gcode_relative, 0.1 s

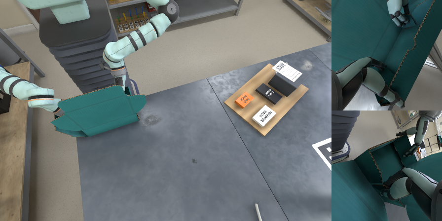R 456 -78 799, 26 -17 -95, -2 98 -19, 0, tips 13 32 104, 18 42 105, 5 42 103. L 387 121 807, 2 12 -99, -97 24 1, 81, tips 12 12 103, 18 -89 104, 4 -90 105. Base. Camera 868 176 1483, -46 14 -88, 31 95 -2

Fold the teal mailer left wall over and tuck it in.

T2 G91 G1 X-0.3 Y0.1 Z-0.9 A0.2 B0.5 C0.9 S71.9
